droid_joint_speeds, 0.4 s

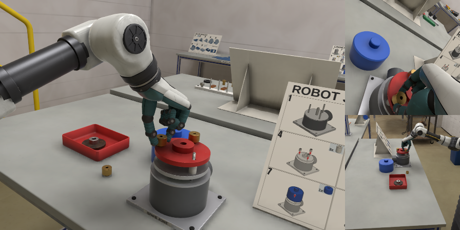R joints 24 62 88 53 -74 13, 495 -587 153, 0 0 -100, 97 -26 0, 9, tips 14 30 124, 16 64 125, 7 45 63, -10 43 56, -22 42 51. Torso joints 337. Base. Camera 80 -902 387, 77 54 -33, 60 -80 8

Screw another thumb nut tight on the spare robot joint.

[0.00, 0.00, 0.00, 0.00, 0.00, 0.00, 0.85, -0.009, -0.037, 0.006, -0.001, 0.036, 0.008, 0.000, 0.000, 0.000, 0.000, 0.000, 0.000, 0.000, 0.000, 0.000, 0.000, 0.000, 0.000, 0.000]
